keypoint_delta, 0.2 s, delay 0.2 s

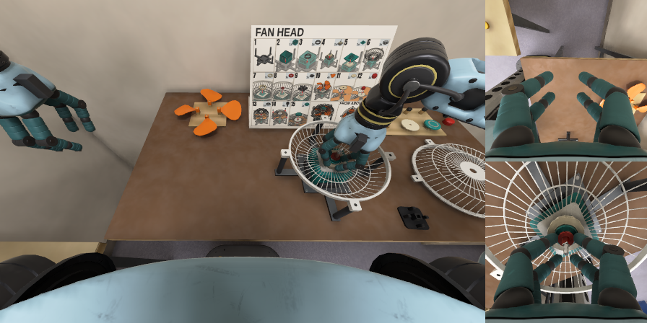R 237 346 227, -1 100 -2, 86 0 -51, 20, tips 18 -19 131, 19 18 131, -19 14 130, -19 -14 130. L -347 249 223, 0 100 0, 0 0 100, 36, tips 18 26 131, 19 -26 131, -19 -26 131, -19 26 131. Base. Head 0 57. Camera 445, 0 84 54, 100 0 0

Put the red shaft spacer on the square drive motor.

R500500500487500507513500492t500492500i500508500m500510501r500490501 L500500500500500504500500495t500500500i500500500m500500500r500500500 B500500500
